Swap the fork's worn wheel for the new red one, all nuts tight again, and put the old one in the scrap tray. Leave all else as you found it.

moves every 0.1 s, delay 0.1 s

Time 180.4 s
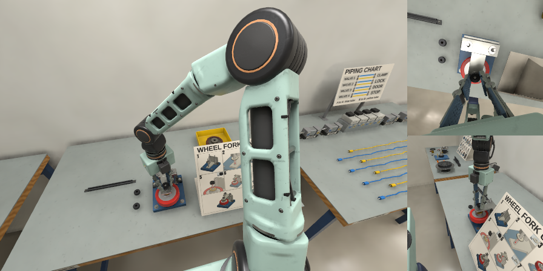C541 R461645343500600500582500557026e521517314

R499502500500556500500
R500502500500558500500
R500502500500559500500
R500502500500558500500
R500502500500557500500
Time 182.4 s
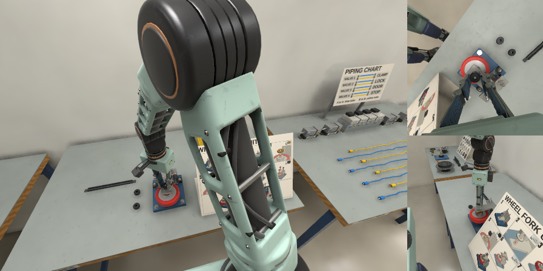C541 R462645343500600500410500544026e498512294

R499502499500558500500
R499502499500558500500
R499502499500558500500
R499502499500559500500
R499502499500558500500
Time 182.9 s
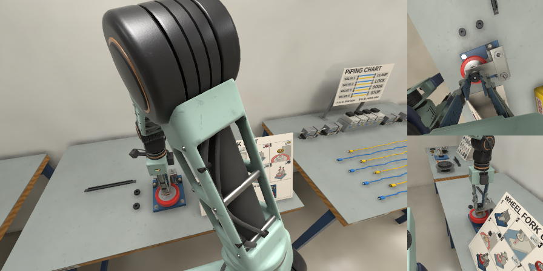C541 R462645343500600500497500600026e492513290

R499502500500554500500
R499502500500534500500
hold
hold
hold
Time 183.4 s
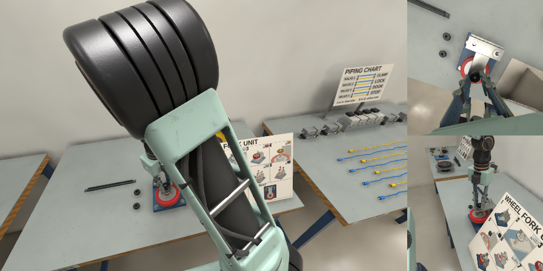C541 R462645343500600500565500576026e488514287

R500500500
hold
hold
hold
R499501500500476500515
R499502500500451500500
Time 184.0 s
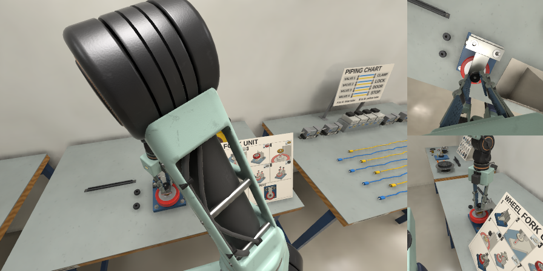C541 R462645343500600500561500579027e488513287

R500502501500442500500
R500501500500440500500
R500500500500441500500
R500499500500441500500
R500499500500441500500
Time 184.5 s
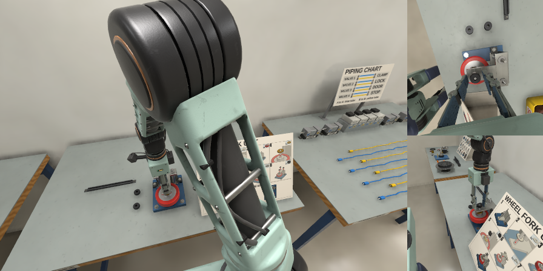C541 R462646343500600500457500590042e494513292

R500500500500442500500
R500501500500442500500
R500500500499441500500
R500500500499441500500
R500500500500441500500
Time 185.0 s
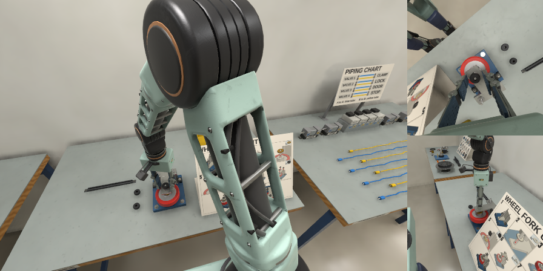C541 R462646343500600500401500490042e500512297

R500500500500441500500
R500500500500441500500
R500500500500441500500
R500500500500441500500
R501500500500441500500
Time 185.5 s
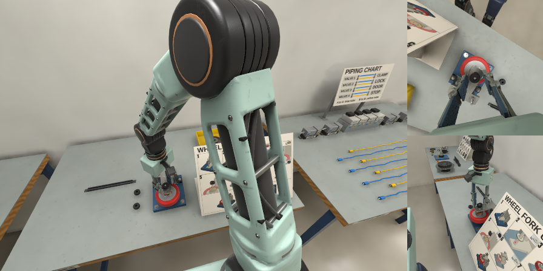C541 R461646343500600500466500406042e506512301

R501500500500441500500
R500500500500440500500
R500500500500441500500
R500501500500441500500
R500501500500442500500
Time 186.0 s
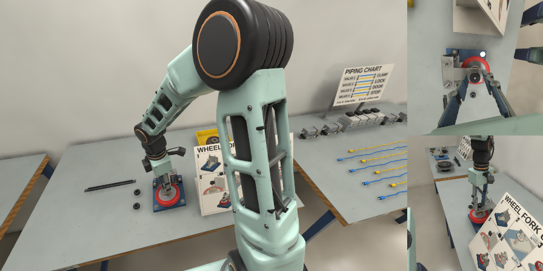C541 R462646343500600500561500421042e511513305

R500500500500441500500
R500500500500450500474
R500500500500490500500
R500500500500535500500
R499500500500556500500
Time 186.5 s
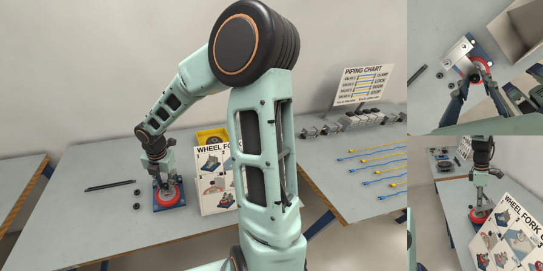C541 R461646343500600500595500470028e516515310

R500500500500559500500
R500500500500560500500
R500500500500560500500
R500500500500560500500
R500500500500559500500
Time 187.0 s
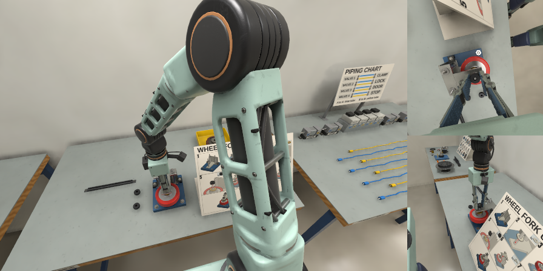C541 R462646343500600500516500401026e509513304

R500500500500560500500
R500500500500558500500
R500500500500559500500
R500500500500559500500
R500500500500558500500
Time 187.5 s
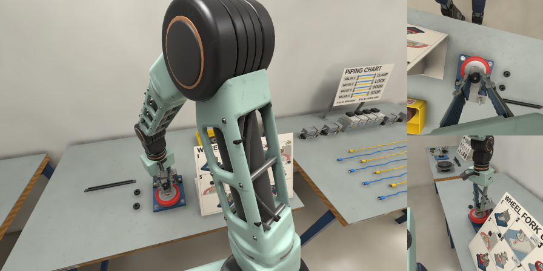C541 R462646343500600500417500444026e503512299

R500500500500558500500
R500500500500559500500
R500500500500559500500
R500500500500559500500
R500500500500558500500
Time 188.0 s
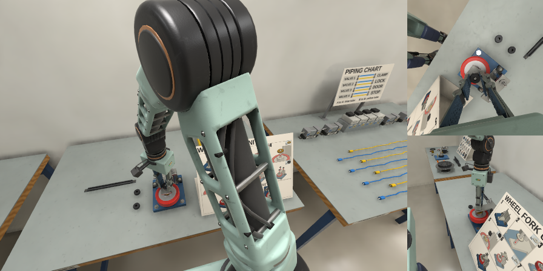C541 R462646343500600500413500549026e498512295

R500500500500559500500
R500500500500560500500
R500500500501559500500
R500500500501560500500
R500500500500559500500
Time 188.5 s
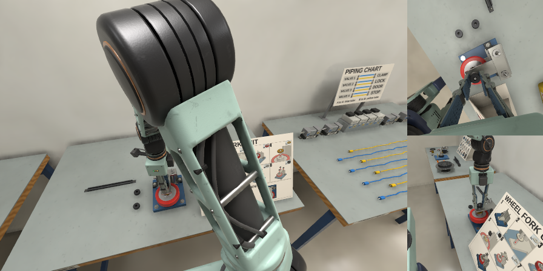C541 R462646343500600500507500600026e492513290

R500500500500555500500
R500500500500534500500
R500500500500512500500
hold
hold
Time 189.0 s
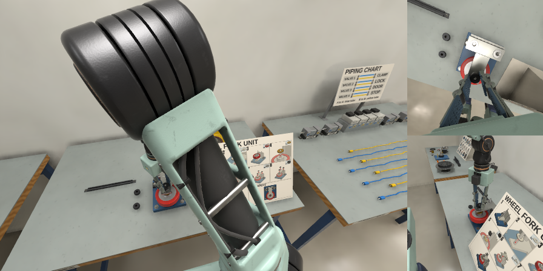C541 R462646343500600500565500576026e488514287

R500500500500475500516
R500500500500450500500
R500500500500442500500
R500500499500441500500
R500500500500441500500
